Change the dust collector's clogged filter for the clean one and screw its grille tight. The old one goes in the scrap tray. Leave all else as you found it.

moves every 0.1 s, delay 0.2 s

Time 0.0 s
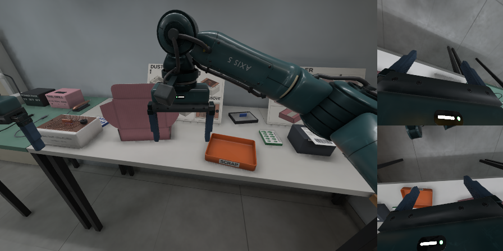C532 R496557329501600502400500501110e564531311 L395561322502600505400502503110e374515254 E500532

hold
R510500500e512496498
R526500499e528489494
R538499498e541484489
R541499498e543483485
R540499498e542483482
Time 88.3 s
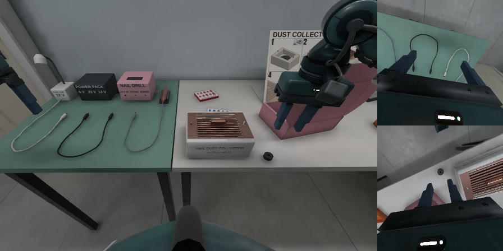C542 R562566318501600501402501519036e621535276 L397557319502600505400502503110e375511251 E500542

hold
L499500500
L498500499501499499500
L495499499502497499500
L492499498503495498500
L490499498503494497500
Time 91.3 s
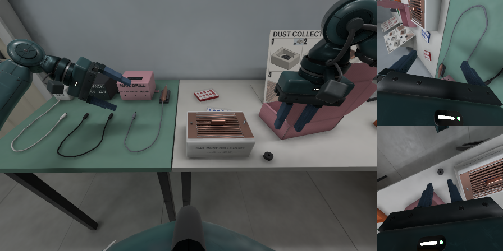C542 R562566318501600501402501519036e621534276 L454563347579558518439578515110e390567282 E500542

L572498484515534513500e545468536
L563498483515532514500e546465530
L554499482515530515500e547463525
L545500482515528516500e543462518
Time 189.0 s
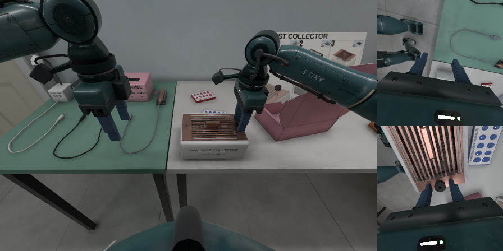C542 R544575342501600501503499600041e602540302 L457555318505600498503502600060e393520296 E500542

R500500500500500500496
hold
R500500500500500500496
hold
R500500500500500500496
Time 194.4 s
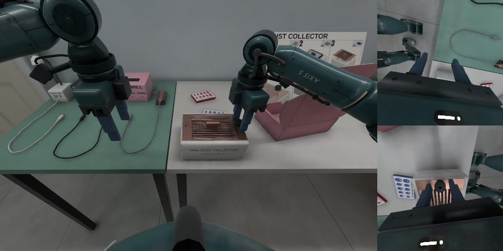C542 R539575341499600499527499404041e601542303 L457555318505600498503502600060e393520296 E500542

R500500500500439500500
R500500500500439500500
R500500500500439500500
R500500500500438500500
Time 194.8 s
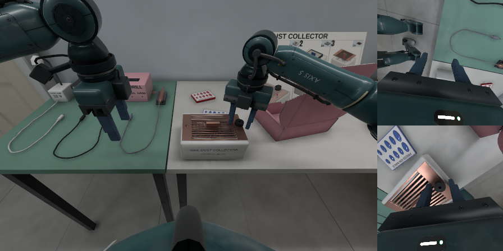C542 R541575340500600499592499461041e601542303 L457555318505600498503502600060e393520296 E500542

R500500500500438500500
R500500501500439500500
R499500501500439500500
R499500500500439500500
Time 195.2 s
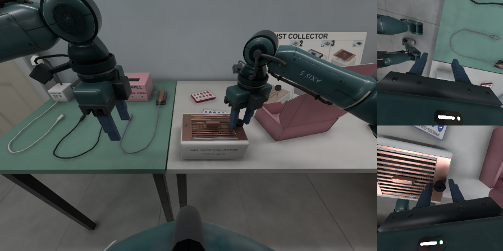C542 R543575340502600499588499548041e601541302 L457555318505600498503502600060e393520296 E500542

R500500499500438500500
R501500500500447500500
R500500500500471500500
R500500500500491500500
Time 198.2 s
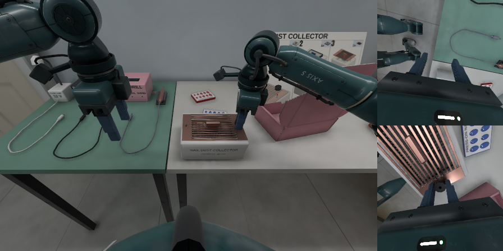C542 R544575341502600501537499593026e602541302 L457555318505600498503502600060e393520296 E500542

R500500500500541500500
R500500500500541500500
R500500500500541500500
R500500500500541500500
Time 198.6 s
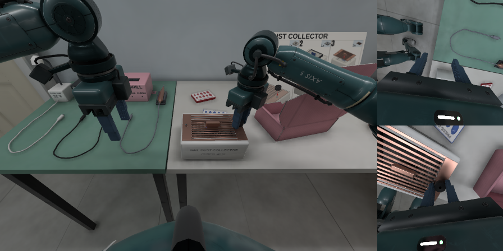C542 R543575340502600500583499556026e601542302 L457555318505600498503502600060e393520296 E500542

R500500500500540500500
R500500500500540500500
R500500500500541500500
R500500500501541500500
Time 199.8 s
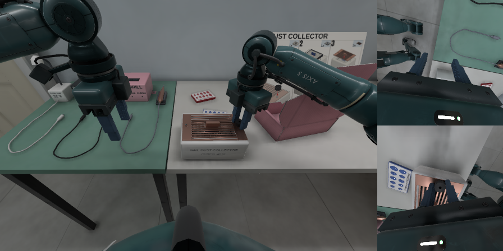C542 R539575341500600499536499407026e600543303 L457555318505600498503502600060e393520296 E500542

R500500500500519500500
hold
hold
R500500500500500500515
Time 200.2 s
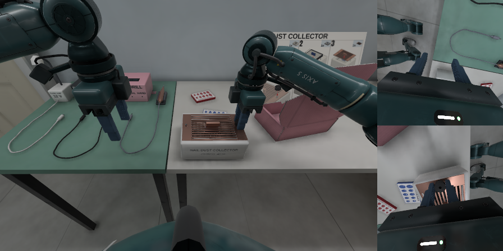C542 R539575342499600499497499400026e600544303 L457555318505600498503502600060e393520296 E500542

hold
hold
hold
hold
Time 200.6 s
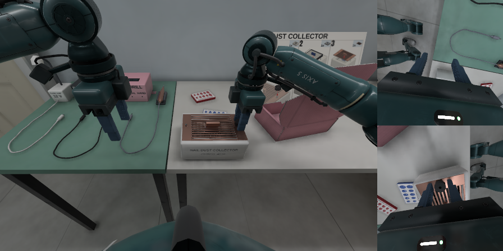C542 R539575342499600499497499400039e600544303 L457555318505600498503502600060e393520296 E500542

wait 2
R500500501501500501500e504494498
R500500501502500501500e506490497
R500499500e504493498
Re502497499
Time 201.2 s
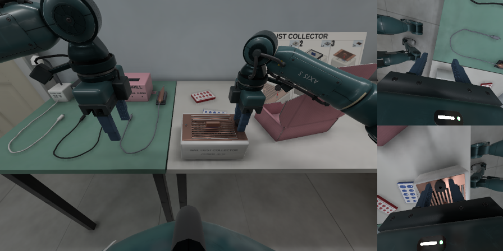C542 R539575342499600500497500400041e601543303 L457555318505600498503502600060e393520296 E500542

hold
R500500500
R500500500500496500500
R500500500500475500500
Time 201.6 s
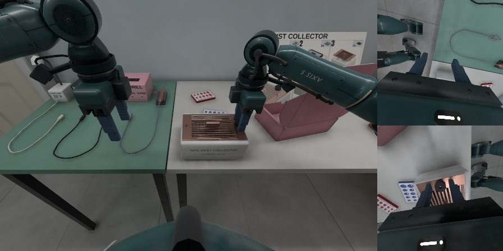C542 R539575342498600501497501400041e602541302 L457556318505600498503502600060e393520296 E500542

R500500500500453500500
R500500499500441500500
R500500499500439500500
R500500500500439500500
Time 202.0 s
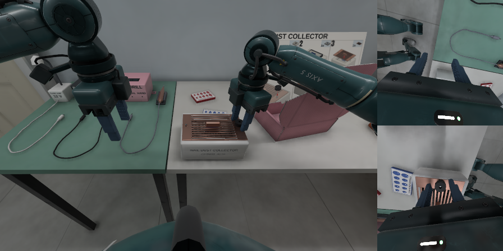C542 R539575341498600500542501409041e602541302 L457556318505600498503502600060e393520296 E500542

R500500500500439499500
R500500500500438499500
R500500500500438500500
R500500500500439500500
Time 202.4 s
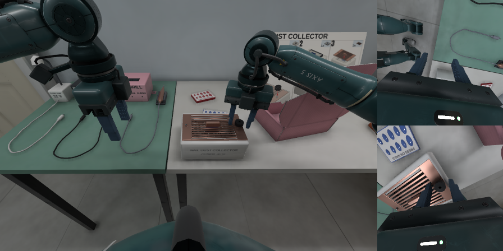C542 R541575340500600499597500476041e602540302 L457556318505600498503502600060e393520296 E500542

R500500500500439500500
R500500500500439500500
R500500501500438500500
R500500500500438500500
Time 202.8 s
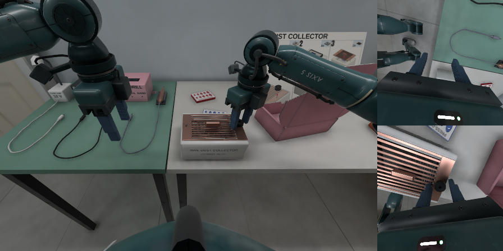C542 R543575340501600499579500561041e602540302 L457556318505600498503502600060e393520296 E500542

R500500500500443500500
R500500500500464500500
R500500500500486500500
hold
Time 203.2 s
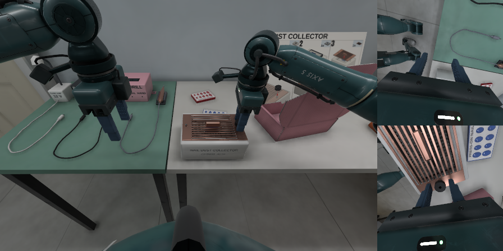C542 R544575342502600500508500600041e602540302 L457556318505600498503502600060e393520296 E500542

hold
hold
R500500500500500500496
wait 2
R500500500500500500496
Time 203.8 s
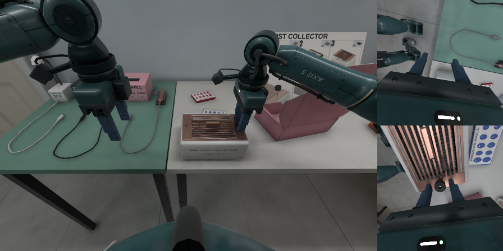C542 R544575342502600500503500600041e602540302 L457556318505600498503502600060e393520296 E500542

hold
R500500500500500500496
hold
R500500500500500500496
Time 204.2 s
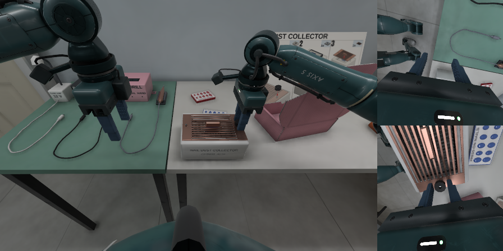C542 R544575342502600500503500600033e602540302 L457556318505600498503502600060e393520296 E500542

hold
R500500500500500500496
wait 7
R500500500500509500500
R500500500500525500500
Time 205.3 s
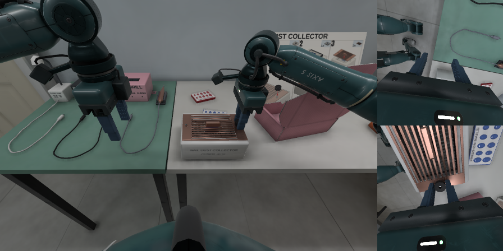C542 R544575342502600500503500600026e602540302 L457556318505600498503502600060e393520296 E500542

R500500500500537500500
R500500500500540500500
R500500500500540500500
R500500500500541500500
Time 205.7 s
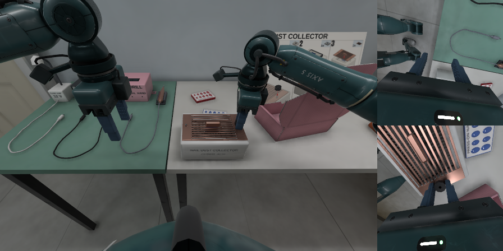C542 R544575342502600499533500594026e602540302 L457556318505600498503502600060e393520296 E500542

R500500500500541500500
R500500500500541500500
R500500500500541500500
R500500500500541500500
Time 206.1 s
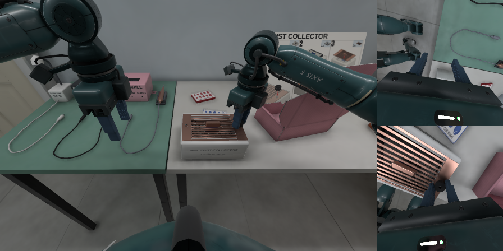C542 R543575340501600499580500560026e602541302 L457556318505600498503502600060e393520296 E500542

R500500500500541500500
R500500500500541500500
R500500500500541500500
R500500500500541500500
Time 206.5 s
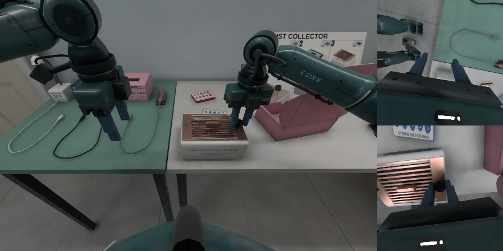C542 R542575340500600498600500504026e601541302 L457556318505600498503502600060e393520296 E500542

R500500500500541500500
R500500500501541500500
R500500500501541500500
R500500500500541500500
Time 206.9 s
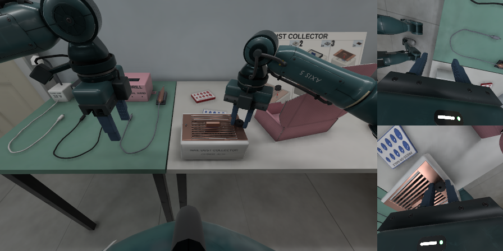C542 R540575340499600499585500447026e601542302 L457556318505600498503502600060e393520296 E500542

R500500500500540501500
R500500500500540501500
R500500500500541500500
R500500500500532500500
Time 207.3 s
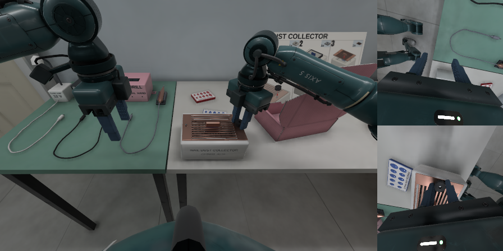C542 R539575341499600500540500408026e601542302 L457556318505600498503502600060e393520296 E500542

R500500500500516500500
hold
hold
R500500500500500500515
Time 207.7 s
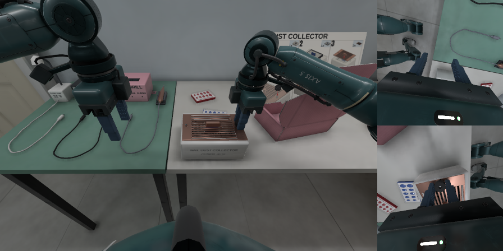C542 R539575342498600501498501400026e601542302 L457556318505600498503502600060e393520296 E500542

hold
hold
hold
hold
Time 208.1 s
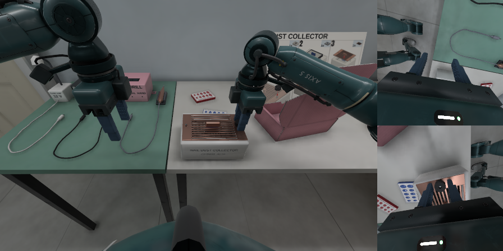C542 R539575342498600501497501400039e601542302 L457556318505600498503502600060e393520296 E500542

hold
R500500500500487500500
R500500500500463500500
R500500500500445500500
R500500500500439500500
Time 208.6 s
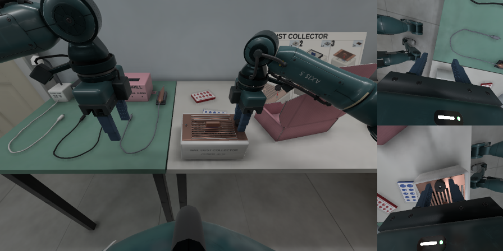C542 R539575342498600501504501400041e601542302 L457556318505600498503502600060e393520296 E500542

R500500500500439500500
R500500500500439500500
R500500500500439500500
R500500500500439500500
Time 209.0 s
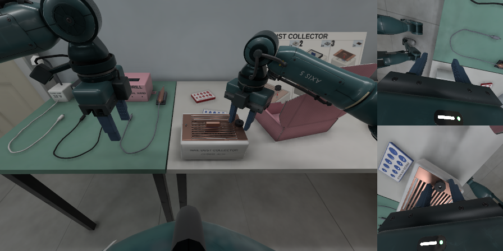C542 R540575340499600499577500436041e601542302 L457556318505600498503502600060e393520296 E500542

R500500500500438500500
R500500501500438500500
R500500500500439500500
R500500500500439500500
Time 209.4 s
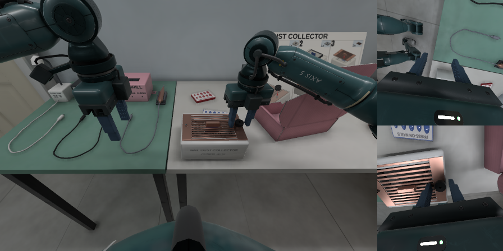C542 R542575340500600498598500520041e601542302 L457556318505600498503502600060e393520296 E500542

R501500500500438500500
R500500500500438500500
R500500500500452500500
R500500500500476500500
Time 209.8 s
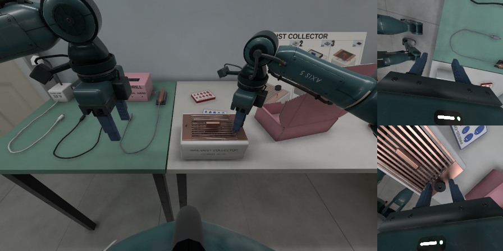C542 R544575341502600499545500589041e601541302 L457556318505600498503502600060e393520296 E500542

hold
hold
hold
hold
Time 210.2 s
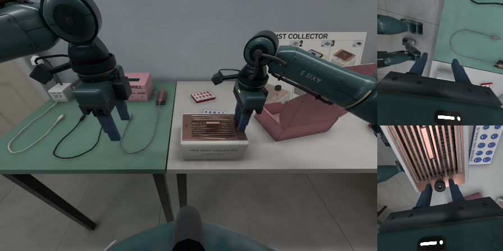C542 R544575342502600500503500600041e602541302 L457556318505600498503502600060e393520296 E500542

R500500500500500500496
hold
R500500500500500500496
hold
R500500500500500500496
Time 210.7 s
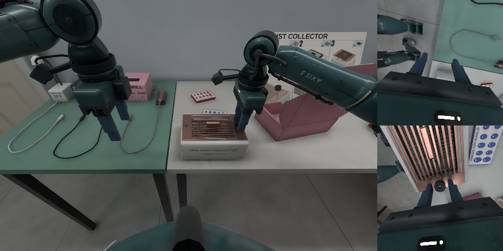C542 R544575342502600500503500600037e602541302 L457556318505600498503502600060e393520296 E500542

hold
R500500500500500500496
hold
R500500500500500500496
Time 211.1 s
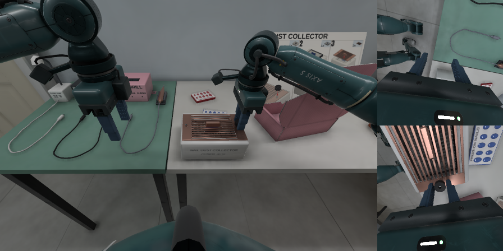C542 R544575342502600500503500600029e602541302 L457556318505600498503502600060e393520296 E500542

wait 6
R500500500500509500500
R500500500500525500500
R500500500500537500500
R500500500500540500500
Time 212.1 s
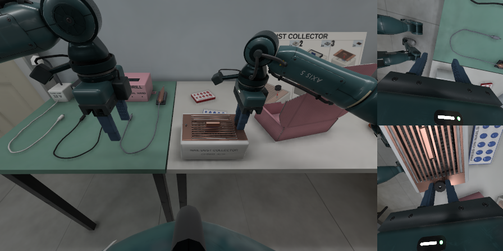C542 R544575342502600500507500600026e602541302 L457556318505600498503502600060e393520296 E500542

R500500500500541500500
R500500500500541500500
R500500500500540500500
R500500500500541500500
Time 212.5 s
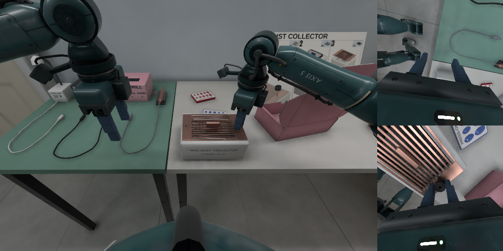C542 R543575341501600499560500580026e601541302 L457556318505600498503502600060e393520296 E500542

R500500500500541500500
R500500500500541500500
R500500500500540500500
R500500500500541500500
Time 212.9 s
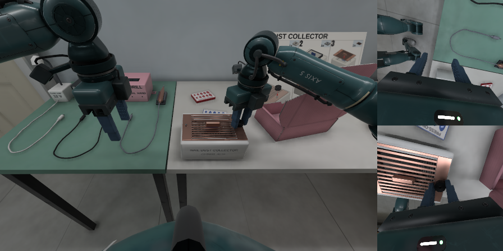C542 R542575340500600498595500533026e601542302 L457556318505600498503502600060e393520296 E500542

R500500500500541500500
R500500500500541500500
R500500500500541500500
R500500500500541500500
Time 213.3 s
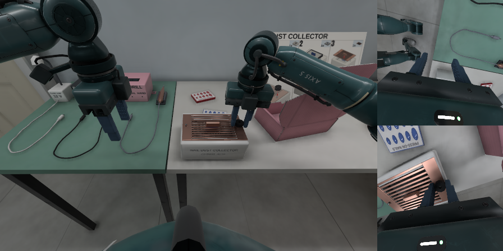C542 R541575340499600498597500474026e601542302 L457556318505600498503502600060e393520296 E500542

R500500500500541500496
R500500500500541500500
R500500500500485500500
R500500500500468500506
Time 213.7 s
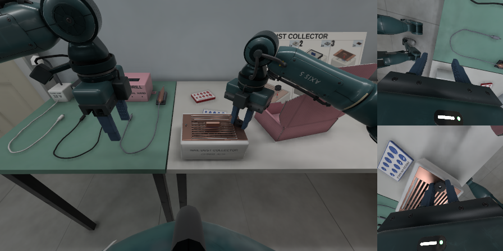C542 R540575340498600499566501425026e601543302 L457556318505600498503502600060e393520296 E500542

hold
R500500500500498500506
hold
R500500500500500500516
